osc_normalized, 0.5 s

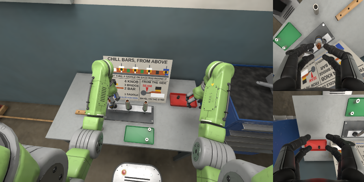R 473 -288 1024, 0 0 -100, -1 100 0, 40, tips 18 -28 147, 18 28 147, -18 28 146, -18 -28 146. L 491 190 983, 0 0 -100, 66 75 0, 24, tips 18 20 146, 18 -20 146, -18 -20 147, -18 19 147. Base. Head 5 55. Camera 105 6 1636, 57 5 -82, 9 -100 0

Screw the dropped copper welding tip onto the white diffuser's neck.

[0.000, 0.000, 0.000, 0.000, 0.000, 0.000, 0.36, 0.000, 0.000, 0.000, 0.000, 0.000, 0.000, 0.000, 0.000, 0.000, 0.000, 0.000, 0.000, 0.019, 0.034, -0.002, 0.001, 0.002, 0.569, 0.62, 0.000, 0.000, 0.000, 0.000, 0.000, 0.000, 0.000, 0.000, 0.000, 0.000, 0.000, 0.000, 0.000, 0.000, 0.000, 0.000, 0.000]
